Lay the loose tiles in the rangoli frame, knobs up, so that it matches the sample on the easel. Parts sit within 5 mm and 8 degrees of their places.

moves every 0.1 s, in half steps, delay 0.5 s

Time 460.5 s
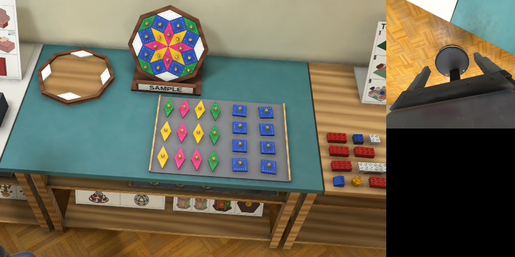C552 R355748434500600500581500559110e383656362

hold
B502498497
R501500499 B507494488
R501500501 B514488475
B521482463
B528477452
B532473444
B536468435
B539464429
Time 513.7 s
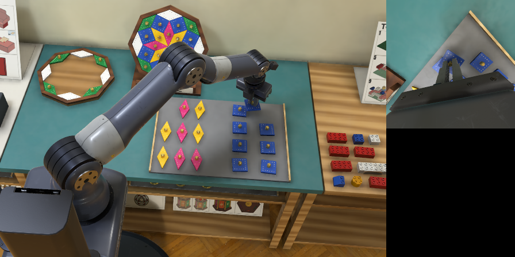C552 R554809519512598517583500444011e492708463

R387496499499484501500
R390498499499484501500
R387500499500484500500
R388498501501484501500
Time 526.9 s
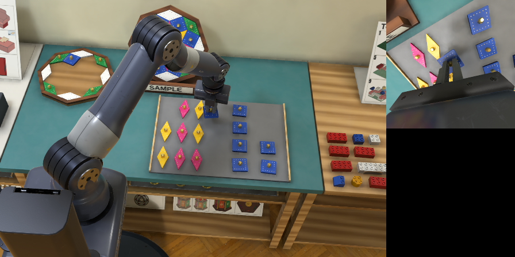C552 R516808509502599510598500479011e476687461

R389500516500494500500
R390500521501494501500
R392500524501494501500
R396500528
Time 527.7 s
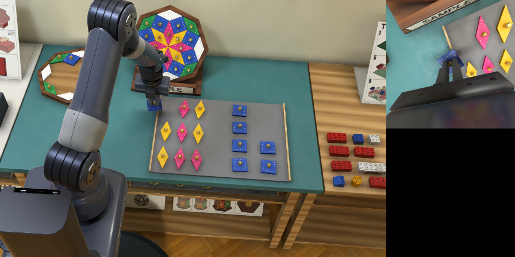C552 R471808516502599510599499487011e451678468

R415502570
R426502579501496501500
R436500584501494501500
R441500590501494501500
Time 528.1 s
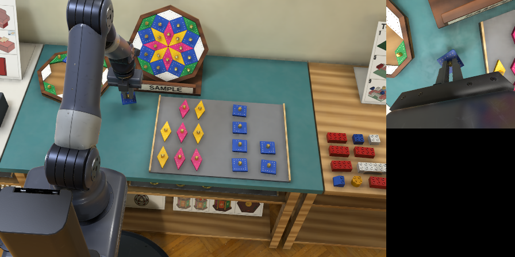C552 R445808524502600510600499491011e437679473

R447500593500494500500
R449500599500494500500
R449502599
R457504590503496500500
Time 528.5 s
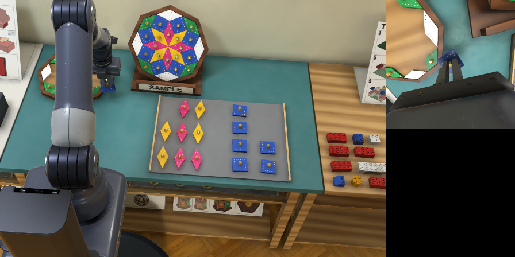C552 R426809539501599510600500494011e427685479

R464506577503494500500
R476512557
R481518536501496501500
R489522521
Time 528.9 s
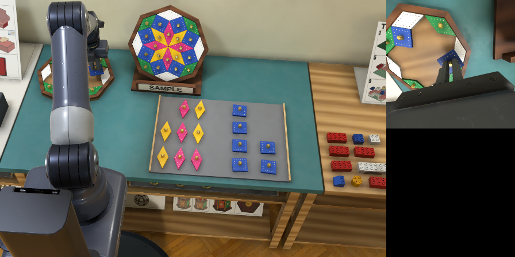C552 R414809560500600509600500499011e420699488

R495522510
R500514503
hold
hold
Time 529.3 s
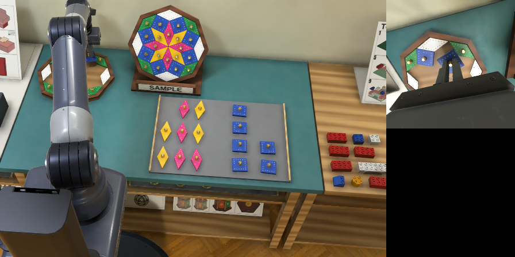C552 R406811577500600509600500502011e416717495

hold
hold
hold
R503498497
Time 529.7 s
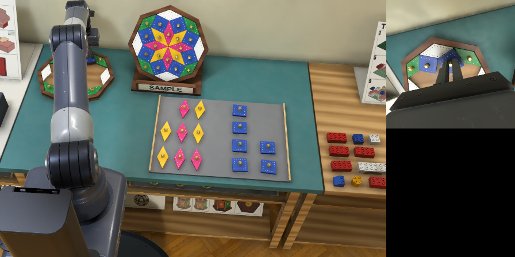C552 R404816580500600510600500503011e415724497

hold
R503498497
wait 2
R500504497
R499508496500502500500
R500512497
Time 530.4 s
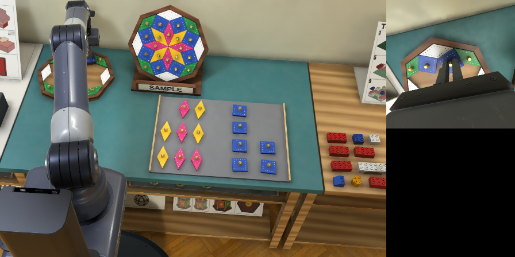C552 R404816580499600510600500503011e415724497

R500510500
R501510501
R503508500
R503506500
hold
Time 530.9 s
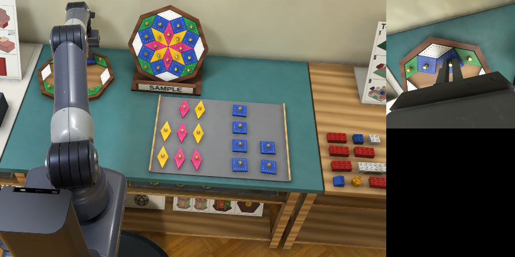C552 R404818579500600510600500502011e415724497

hold
R501498499
hold
hold
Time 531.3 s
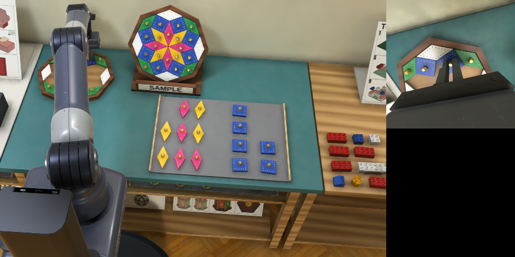C552 R404820580500600510600500502011e415727497

hold
R501498499500500500514
R501498499500500500511
hold
hold
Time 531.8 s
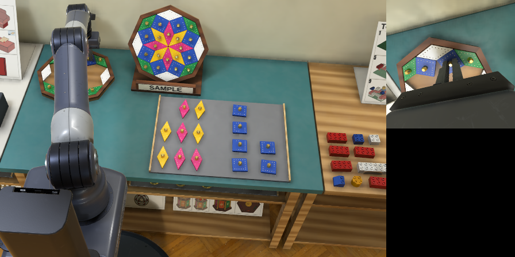C552 R404820580500600510600500502011e415727497

R501492499
R501478499
R505466493
R510466481501498499500
R516468464500496500504
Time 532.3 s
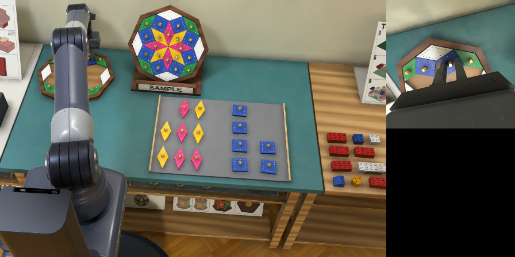C552 R404820580500600510600500502022e415727498

R526470445500494500500
R535476426500492500500
R543482410499492501500
R549490405497494500500
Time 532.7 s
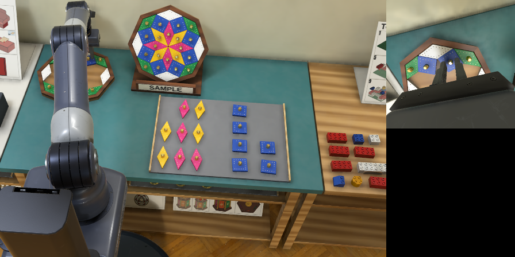C552 R404816580500600510600500502022e415724497

R552496400499494499500
R555500397499492499500
R557500401497492500500
R562500404497492500500
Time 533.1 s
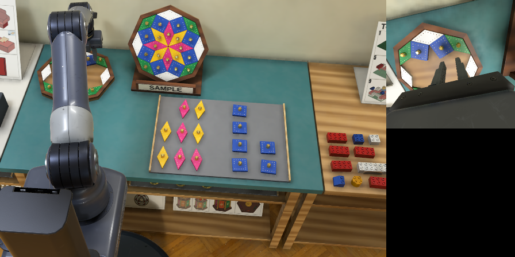C552 R410810568500599510600500507026e418706491

R570496413497494500500
R581496422497494500500
R590498439500492500500
R602498452499492499500
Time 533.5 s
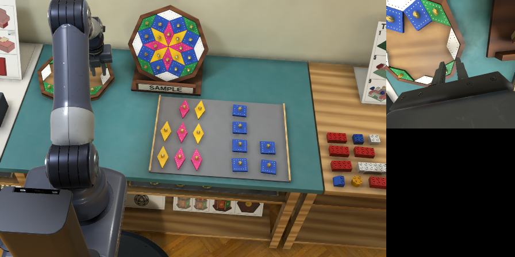C552 R419809550499599510599500511026e424690483

R607496466497492500500
R610496477497494500500
R616498485499494499500
R615500491499492499500
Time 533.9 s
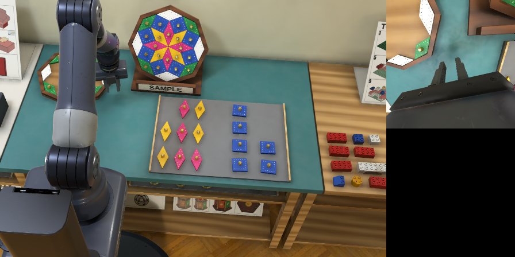C552 R436809529499600508598500517026e433681475

R614500492499492499500
R611500492499494499500
R611500495499494499500
R611500498499492499500
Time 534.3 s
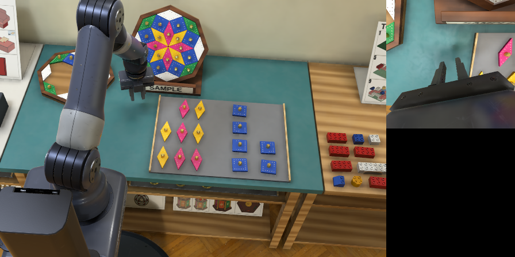C552 R456808521498600508597500523026e447680471

R615500502501492499500
R613502504501492499500
R612500502499494499500
R613500501499494499500
